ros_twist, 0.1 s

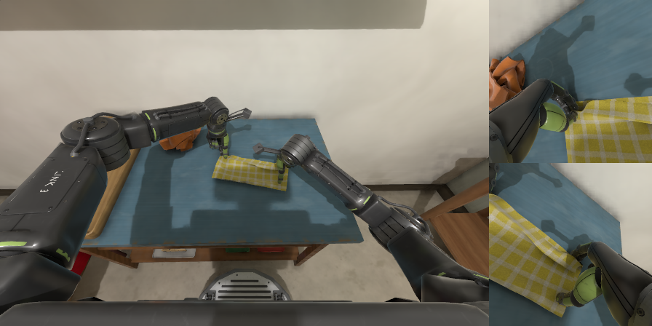R 494 -133 780, -14 2 -99, 98 -16 -14, 66, tips 15 6 125, 24 87 125, 7 87 125, -10 40 66, -21 39 60. L 573 79 786, -39 -11 -91, -88 -25 41, 0, tips 16 -42 123, 24 -55 125, 5 -55 124, -10 -43 56, -22 -42 51. Base. Head 0 51. Camera 99 0 1333, 62 0 -78, 0 -100 0

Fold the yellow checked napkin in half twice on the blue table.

right_twist: {linear: {x: -0.002, y: -0.007, z: -0.005}, angular: {x: -0.05, y: -0.21, z: 0.00}}
right_gripper: {position: 0.066}
right_thumb: {thumb_x: 0.000, thumb_y: 0.000, thumb_z: 0.000}
right_index: {index_x: 0.000, index_y: 0.000, index_z: 0.000}
right_middle: {middle_x: 0.000, middle_y: 0.000, middle_z: 0.000}
right_ring: {ring_x: 0.000, ring_y: 0.000, ring_z: 0.000}
right_little: {little_x: 0.000, little_y: 0.000, little_z: 0.000}
left_twist: {linear: {x: 0.000, y: 0.000, z: 0.000}, angular: {x: 0.00, y: 0.00, z: 0.00}}
left_gripper: {position: 0.000}
left_thumb: {thumb_x: 0.000, thumb_y: 0.000, thumb_z: 0.000}
left_index: {index_x: 0.000, index_y: 0.000, index_z: 0.000}
left_middle: {middle_x: 0.000, middle_y: 0.000, middle_z: 0.000}
left_ring: {ring_x: 0.000, ring_y: 0.000, ring_z: 0.000}
left_little: {little_x: 0.000, little_y: 0.000, little_z: 0.000}
cmd_vel: {linear: {x: 0.000, y: 0.000}, angular: {z: 0.00}}
head: {pan: 0.00, tilt: 0.00}
